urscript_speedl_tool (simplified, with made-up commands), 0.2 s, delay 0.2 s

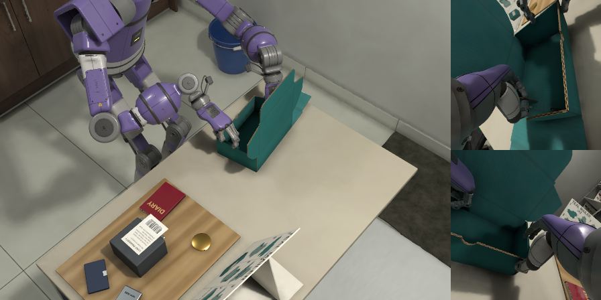R -33 1369 1145, 18 97 -18, 68 -26 -68, 64, tips 15 8 125, 23 84 126, 6 89 123, -10 41 61. L 136 1414 1275, 18 98 4, 0 -4 100, 0, tips 13 -34 108, 20 -47 106, 7 -46 61, -10 -44 55. Base. Camera 2246, -2 78 63, 100 3 0

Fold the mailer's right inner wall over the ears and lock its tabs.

right: speedl(in_tool([-0.018, 0.008, -0.021, 0.00, 0.00, 0.00]), a=5)
right: rq_move(141)
right: set_thumb([-0.004, 0.002, 0.000])
right: set_index([0.001, -0.008, 0.000])
right: set_middle([0.002, -0.010, -0.003])
right: set_ring([0.000, 0.006, -0.008])
left: speedl(in_tool([0.000, 0.000, 0.000, 0.00, 0.00, 0.00]), a=5)
left: rq_move(255)
left: set_thumb([0.000, 0.000, 0.000])
left: set_index([0.000, 0.000, 0.000])
left: set_middle([0.000, 0.000, 0.000])
left: set_ring([0.000, 0.000, 0.000])
set_base([0.000, 0.000, 0.00])
